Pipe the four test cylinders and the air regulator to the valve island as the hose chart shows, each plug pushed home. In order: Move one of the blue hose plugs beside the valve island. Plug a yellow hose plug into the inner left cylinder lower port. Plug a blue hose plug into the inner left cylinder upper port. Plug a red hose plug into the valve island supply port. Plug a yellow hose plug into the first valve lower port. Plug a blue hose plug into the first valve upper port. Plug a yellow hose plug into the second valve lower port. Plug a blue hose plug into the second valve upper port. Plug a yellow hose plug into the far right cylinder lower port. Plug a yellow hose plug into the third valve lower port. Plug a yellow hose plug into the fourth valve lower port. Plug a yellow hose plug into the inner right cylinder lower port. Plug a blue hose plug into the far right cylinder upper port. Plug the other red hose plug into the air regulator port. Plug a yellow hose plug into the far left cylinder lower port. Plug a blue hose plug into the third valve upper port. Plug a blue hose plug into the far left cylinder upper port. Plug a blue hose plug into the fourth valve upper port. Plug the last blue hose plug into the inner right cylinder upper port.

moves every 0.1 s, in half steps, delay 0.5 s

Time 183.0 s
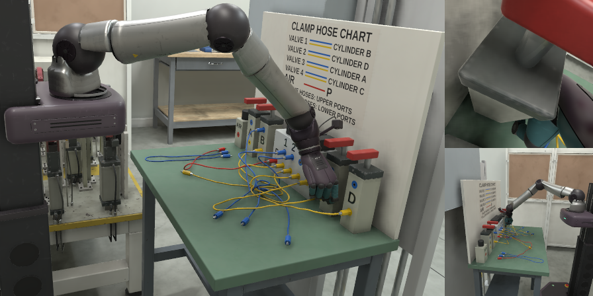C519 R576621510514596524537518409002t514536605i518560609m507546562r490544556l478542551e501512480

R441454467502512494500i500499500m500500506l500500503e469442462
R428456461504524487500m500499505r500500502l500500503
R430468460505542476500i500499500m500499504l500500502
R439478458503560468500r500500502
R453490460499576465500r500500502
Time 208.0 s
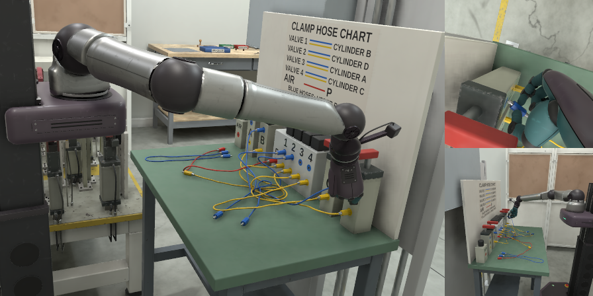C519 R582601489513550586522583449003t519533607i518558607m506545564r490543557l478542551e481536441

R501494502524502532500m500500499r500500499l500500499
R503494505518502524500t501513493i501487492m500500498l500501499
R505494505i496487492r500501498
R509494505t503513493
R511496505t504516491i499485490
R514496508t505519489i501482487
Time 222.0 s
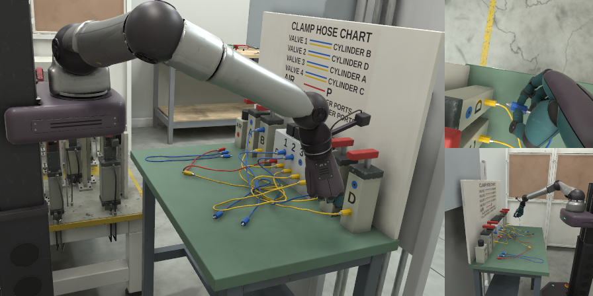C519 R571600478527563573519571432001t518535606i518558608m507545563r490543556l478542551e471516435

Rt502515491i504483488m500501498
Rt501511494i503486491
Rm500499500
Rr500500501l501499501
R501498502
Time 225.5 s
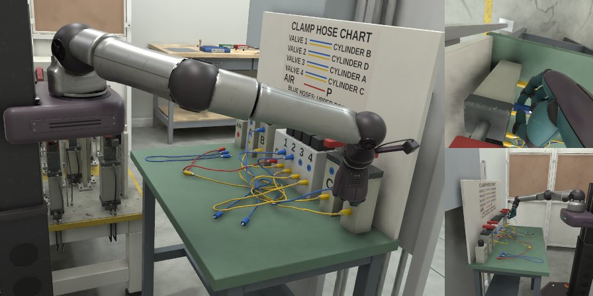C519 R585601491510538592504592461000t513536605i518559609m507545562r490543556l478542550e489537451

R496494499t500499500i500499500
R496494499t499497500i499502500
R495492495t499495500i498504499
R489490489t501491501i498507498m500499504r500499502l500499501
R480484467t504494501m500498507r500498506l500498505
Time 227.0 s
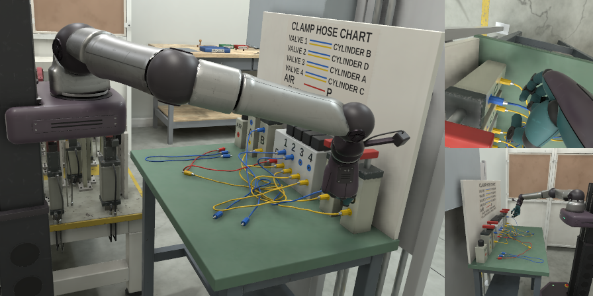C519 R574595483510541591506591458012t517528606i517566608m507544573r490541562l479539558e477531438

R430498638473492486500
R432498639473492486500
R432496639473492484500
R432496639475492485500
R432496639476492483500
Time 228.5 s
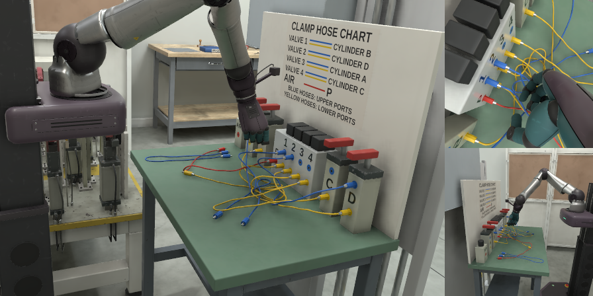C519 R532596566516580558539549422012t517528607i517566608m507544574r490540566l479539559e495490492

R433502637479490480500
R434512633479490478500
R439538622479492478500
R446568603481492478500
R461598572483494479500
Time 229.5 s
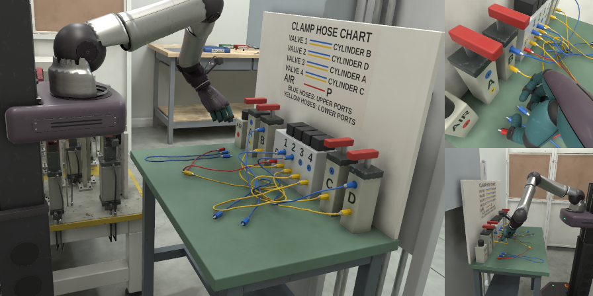C519 R509601617534588535556511418012t517528607i517566608m507544574r490540566l479539559e486504550

hold
R499508498500500500500
hold
hold
hold
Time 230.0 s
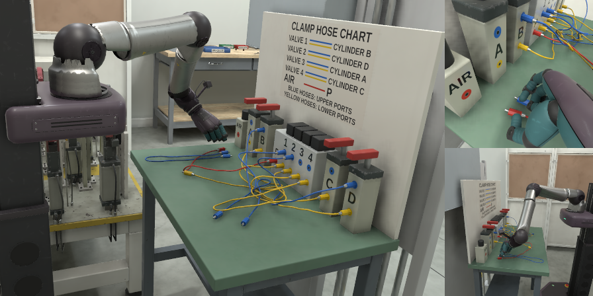C519 R507623623540587530559500419012t517528607i517566608m507544574r490540566l479539559e480522564

hold
hold
R499498496
R502498494
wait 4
R504508499484498506500
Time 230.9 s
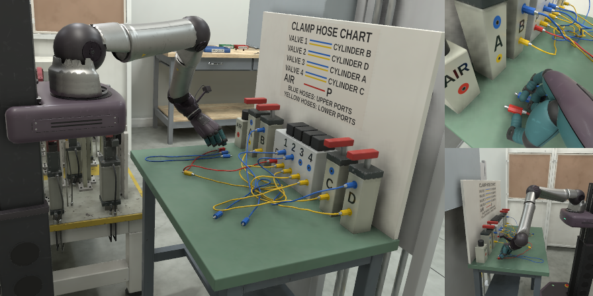C519 R507625623540587530559500419012t517528607i517566608m507544574r490540566l479539559e480523565

R508520500468496510500
R508530502466494511500
R506532502475496508500
R499522504
R493514509
R489508511503500503500
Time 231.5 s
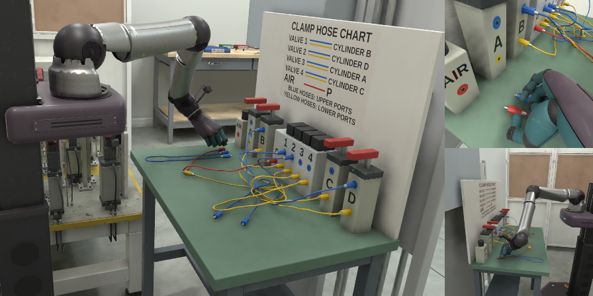C519 R507625623539588526559498420012t517528607i517566608m507544574r490540566l479539559e479525565

R488506513509500507500
R489506509514500510500
R492504506516500511500
R496504501521500498500
R496500499525498484500
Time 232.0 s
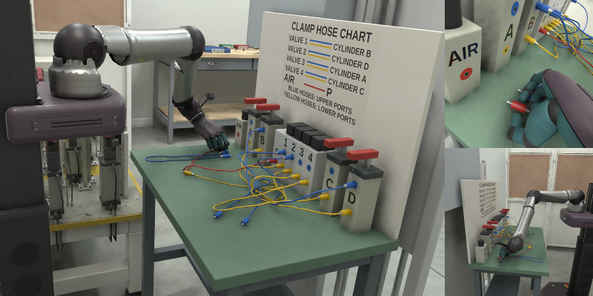C519 R507631624535593515561489422012t517528607i517566608m507544574r490540566l479539559e476531569

R497502497520498481500
hold
hold
Rm499500500
hold
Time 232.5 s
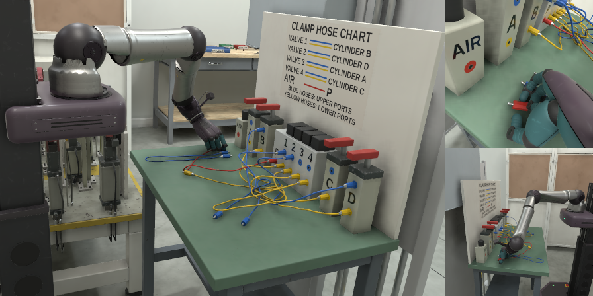C519 R506632626532592524562499421011t517528607i517566608m507544574r490540566l479539559e478529567

Rr500500501
Rm500500501
Rt500505500i500495500
R504498495
R504500493i500499500
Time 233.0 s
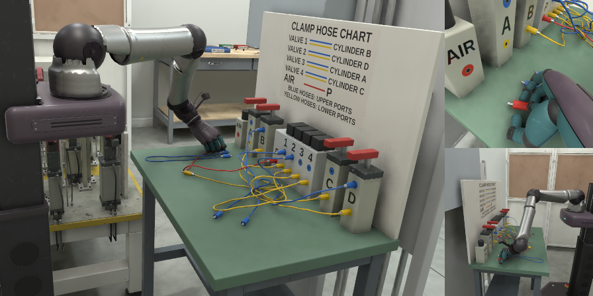C519 R506632626538587530562500422012t517528607i517566608m506544574r490540566l479539559e478529567

R504498493i500502500
Rt500501500
Rt500498500i500499500
Rt501504497i501491497m500500499r500500498
Rt502514492i503483491m500500497r500500497l500501498
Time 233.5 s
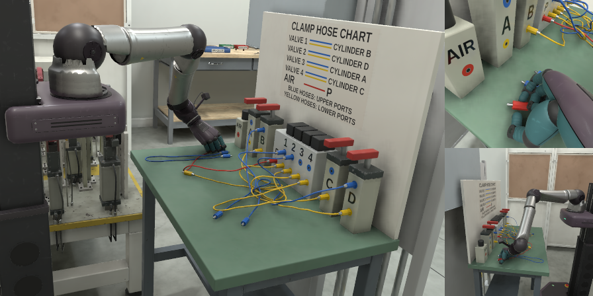C519 R506632626538587530562500422007t517531607i518563608m506543574r490540566l479539559e478529567

Rt503524485i505477484m500500497l501500497
Rt502520489i504481489m500500497r500500497l501501497
R498496499t502517491i503484492m500500497r500500497l501501498
R496490501t502517490m500500497r500500497l500500498
R495480503503502503500i503483489m500500497r500500497l500500498e505492495
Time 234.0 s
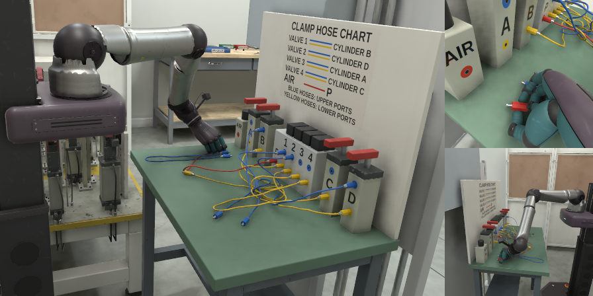C519 R506632626538587530562500422005t517533606i518562608m506544574r490540566l479539559e478529567

R495466503509506507500t502517489i503482488m500500497r500500497l500500498e517484482
R498454499519510516500t502518488i503481487m500500497l500501498e532466465
R501444496529516523500m500500497r500501498l500501498
R505436495541520532500l500501498
R510436493550526537500t503520487i504479486m500501498r499501498
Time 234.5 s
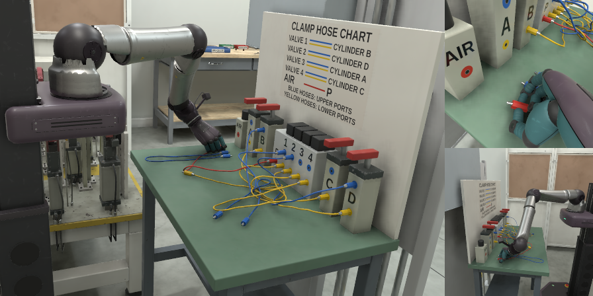C519 R506632626538587530562500422000t518537605i519559607m506544569r490540561l479540555e478528567

R520450502554526538500t503521485i504478484l500501499
R531476515551524533500t503522484m500501499r499501499
R538500529542520526500i505477484r500502499
R534518534531514517500
R526522532518508509500
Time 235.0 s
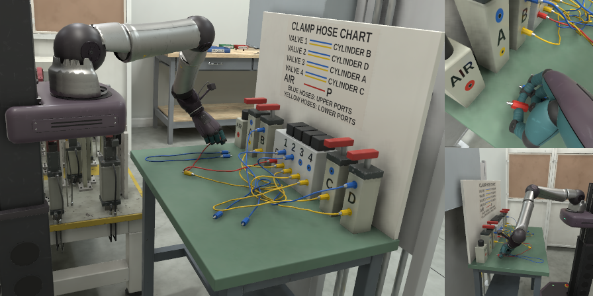C519 R506623627531586540555518418000t518537605i519559607m506544564r491541558l479541552e485521559

R519518522509504505500
R511510511
R505504504
hold
hold
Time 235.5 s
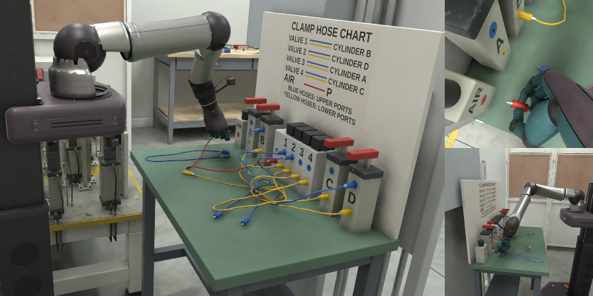C519 R511618631522575562535553423000t518537605i519559607m506545563r490543556l478542551e494520546

hold
R505502504
R510506507
R515508513
R515508513502498501500
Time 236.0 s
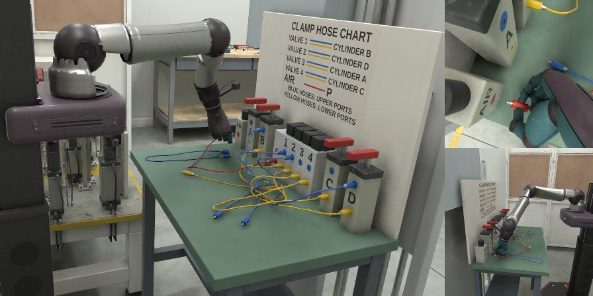C519 R514621634522573564532557424000t518537605i519559607m506545563r490543556l478542551e494523547

R514506510
R513502506
R513498504
R512498503
R510498503
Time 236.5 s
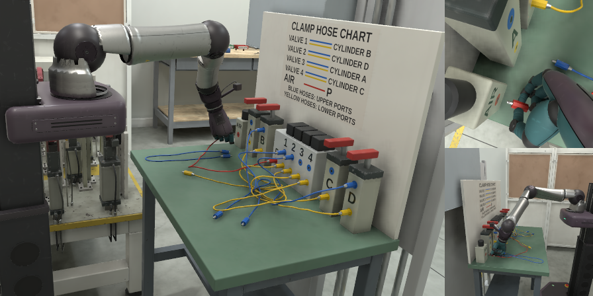C519 R516622636522573564532557424000t518537605i519559607m506545563r490543556l478542551e493525548

R508498502
hold
hold
hold
R502492499t503520487i505478484
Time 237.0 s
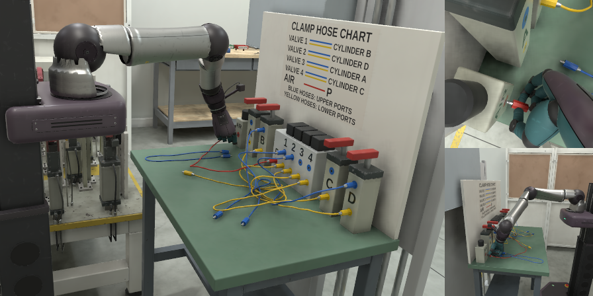C519 R519623638521573565533558425000t518537605i519559607m506545563r490543556l478542551e493527548

R503488497t502516491i504481488m500500499
R503484497t501512494i503485491
R504482499t501509495i503487492
R504484499501500498500t500508496i502489494
R504488501t500510495i502488495
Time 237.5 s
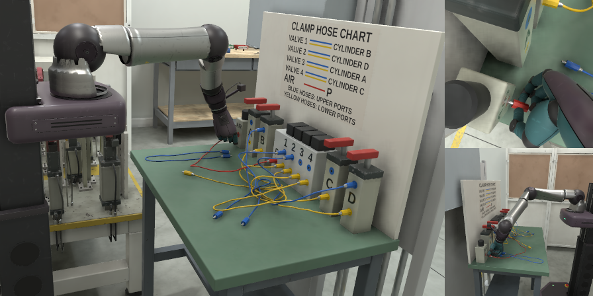C519 R519623638521573565532558425000t518537604i519559607m506545563r490543556l478542551e493527549

R504494499t500509495i502489495
R504498501i502490496
Rt501508496
hold
hold
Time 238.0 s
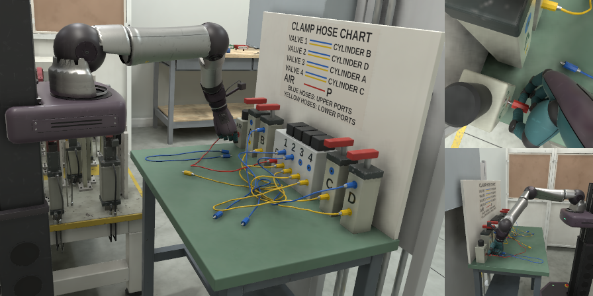C519 R519621638521573565532558425001t518536605i518559607m506545562r490543556l478542551e493526548

R506492500495500511500t501507496
R508488502490502522500t501514492i503484491m500500502r500500501l500500501
R512488503490502522500t503522485i505477484
R513490506494500515500t504525482i506475481m500500501
R519490507t504524483r500500499
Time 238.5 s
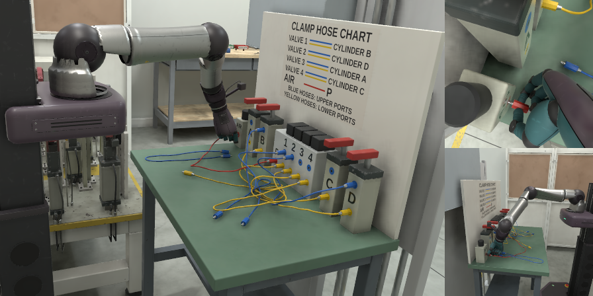C519 R519622638522573565532558425001t518536605i518560608m506545562r490543556l478542551e493526548

R523490508m500500499l501500499
R526490509
R528492510
R525492507
hold
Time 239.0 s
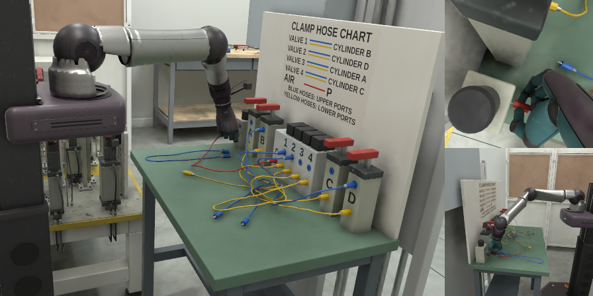C519 R519621638514578561526557422000t518538604i518560607m506545564r490543557l478542552e493528549

hold
hold
R508490500t506521485l499500500
R501490498t505515491i504479487m500500502r500499502l500499501
R499492496t504501499i502493496m500499507r500499503l501499503
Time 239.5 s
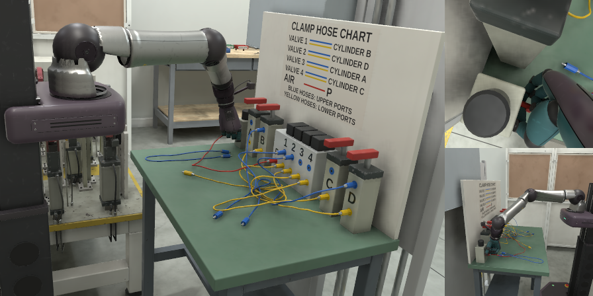C519 R522621639513578561525557422000t515539603i518561608m506545563r490543556l479542551e492530550

R499490496t503491504i500504500m500499507r500498508l501498507
R500486494t503488504i499505499m500500506r500499505l500499505
R497480489t501488504i498505499m500500506
R486470475497496497500t501492501r500500502l500500502
R475460462490492493500t501497499i500501500m500500502
R452458449480482484500t500502498i500499500r500500502
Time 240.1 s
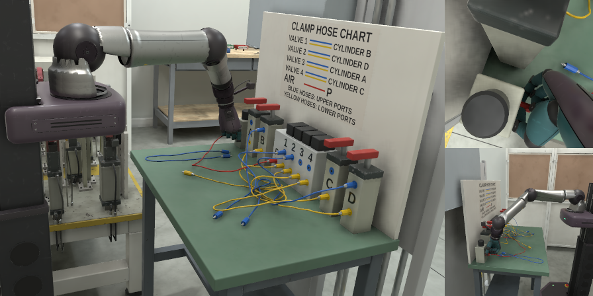C519 R521621639513578561525557422000t515539604i519561608m506544565r490542558l478541552e492530550

R431460441470472473500r500500502l501500501
R424468429462460458500
R429474418459448447500
R441478405462438442500e472424511
R452480397469430441500e478426496
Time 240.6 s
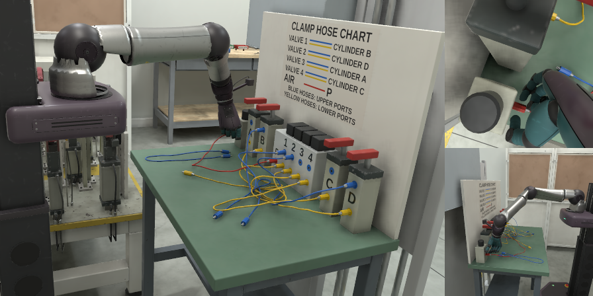C519 R519616635514579559529554421015t518525607i517567607m506544574r490540564l478540558e494522547

R461482394480420453500e492426469
R464484392491410466500e505424439
R466488391497404482500e517426409
R463496388498402493500e525436387
R460502389499400498500e531454367
